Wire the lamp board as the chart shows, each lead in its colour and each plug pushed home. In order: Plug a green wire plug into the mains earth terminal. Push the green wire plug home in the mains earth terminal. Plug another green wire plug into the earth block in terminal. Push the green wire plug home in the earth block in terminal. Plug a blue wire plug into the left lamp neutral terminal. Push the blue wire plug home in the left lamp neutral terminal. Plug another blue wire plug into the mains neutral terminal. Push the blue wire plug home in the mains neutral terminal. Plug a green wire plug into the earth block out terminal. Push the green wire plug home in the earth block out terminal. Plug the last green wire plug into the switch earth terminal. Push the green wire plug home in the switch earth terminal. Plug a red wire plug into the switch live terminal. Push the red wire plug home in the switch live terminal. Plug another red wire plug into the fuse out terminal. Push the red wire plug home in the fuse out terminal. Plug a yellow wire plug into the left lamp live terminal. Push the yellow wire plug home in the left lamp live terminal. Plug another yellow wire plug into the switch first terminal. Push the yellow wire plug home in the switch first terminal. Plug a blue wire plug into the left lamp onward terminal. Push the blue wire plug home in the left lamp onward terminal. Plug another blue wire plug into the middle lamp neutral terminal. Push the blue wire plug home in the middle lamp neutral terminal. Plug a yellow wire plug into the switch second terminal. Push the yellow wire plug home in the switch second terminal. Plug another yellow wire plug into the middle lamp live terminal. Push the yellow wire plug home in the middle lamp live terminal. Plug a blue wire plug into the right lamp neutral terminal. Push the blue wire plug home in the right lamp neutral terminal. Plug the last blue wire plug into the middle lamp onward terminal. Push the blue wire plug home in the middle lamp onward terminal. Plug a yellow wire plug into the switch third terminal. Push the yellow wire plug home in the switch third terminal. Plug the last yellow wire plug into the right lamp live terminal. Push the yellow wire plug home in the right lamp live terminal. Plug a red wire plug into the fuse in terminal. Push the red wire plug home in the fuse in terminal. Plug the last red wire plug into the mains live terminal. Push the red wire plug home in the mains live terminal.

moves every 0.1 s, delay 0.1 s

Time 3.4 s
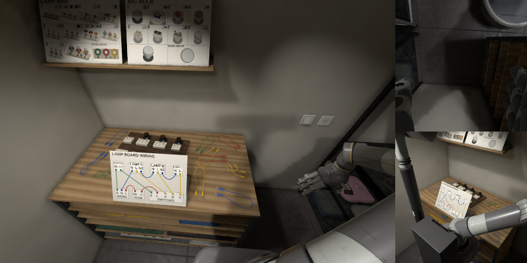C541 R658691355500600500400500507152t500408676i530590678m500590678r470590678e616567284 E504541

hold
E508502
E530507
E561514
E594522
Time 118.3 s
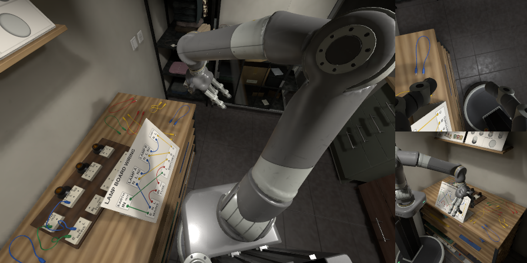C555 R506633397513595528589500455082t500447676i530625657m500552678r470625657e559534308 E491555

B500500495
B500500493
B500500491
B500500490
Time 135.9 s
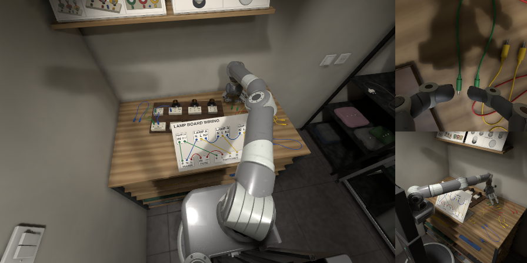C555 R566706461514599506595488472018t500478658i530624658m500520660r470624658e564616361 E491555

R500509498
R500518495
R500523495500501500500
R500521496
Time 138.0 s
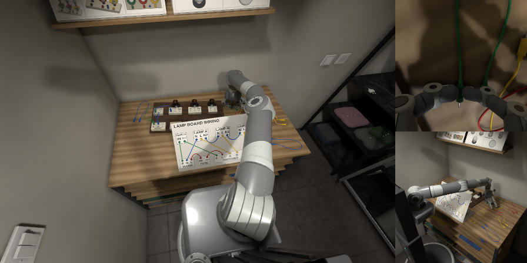C555 R566719459514599505595488471005t500484657i530623659m500512659r470623659e565622361 E491555

Rt500504498i500497502r500497502
Ri500506495m500493497r500506495
hold
hold
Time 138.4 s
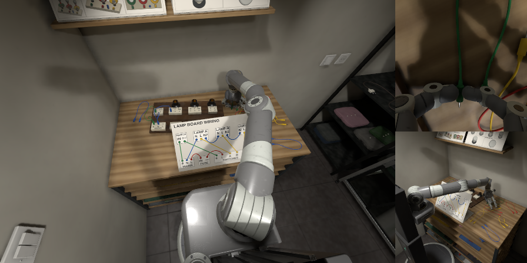C555 R566719459514599505595488471004t500484658i530622659m500512660r470622659e565621361 E491555

hold
hold
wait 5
R500490500
R501478500
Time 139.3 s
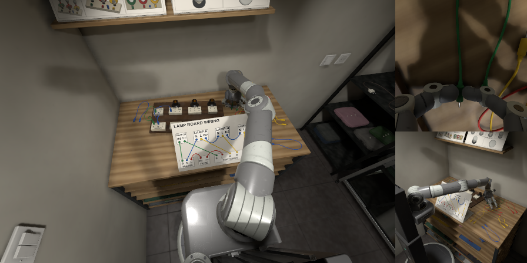C555 R566719459514599505595488471004t500484658i530626656m500512660r470626656e565621361 E491555

R501469498501500500500
R500464496503499500500
R502456493504498499500
R503450490505498500500e527457481
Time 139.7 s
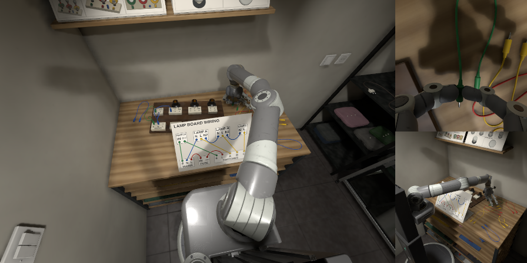C555 R566707458514599508595489471004t500484658i530626656m500511660r470626656e570611358 E491555

R504446489506498500500
R504445490507497500500
R502444491507497501500
R502444491507497500500
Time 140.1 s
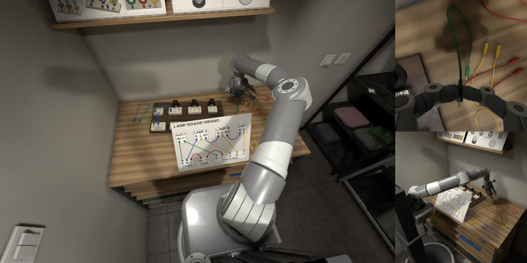C555 R568683454515597519596490474004t500484658i530626656m500511660r470626656e581590349 E491555

R502446491507497500500
R503448490508498501500e513467471
R503447490508498501500e512469469
R503445490508497500500e509470469
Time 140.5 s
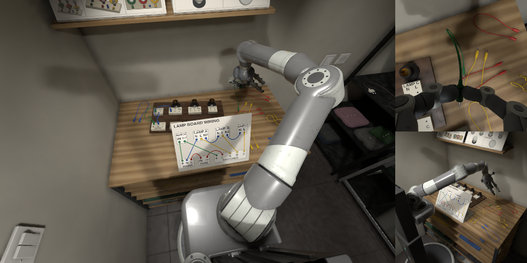C555 R569660450514594531597494476004t500484658i530626656m500511660r470626656e587573336 E491555

R502445491508497500500
R503446492508497501500
R503446491508498501500
R503446490507498500500
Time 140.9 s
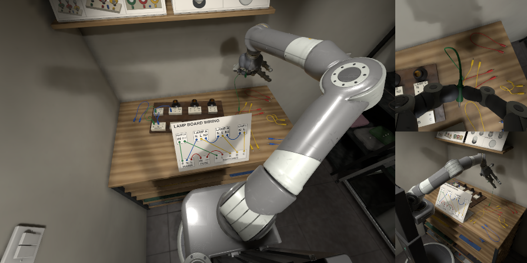C555 R570635446512589544598497480004t500484658i530626656m500511660r470626656e590560322 E491555

R501445490506498501500
R499447489506498501500e500483474
R492452484505498500500e497483474
R482459478503498500500
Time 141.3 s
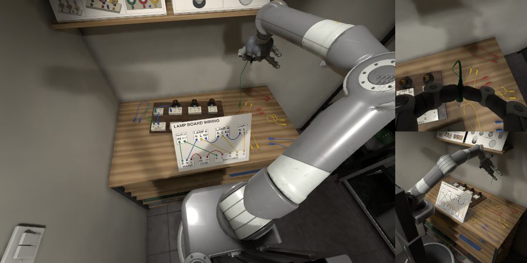C555 R570609441510583554599500483004t500484658i530626656m500511660r470626656e589549306 E491555

R468471474501498501500
R458483472499497501500
R454493471498496500500
R452499470498496500500
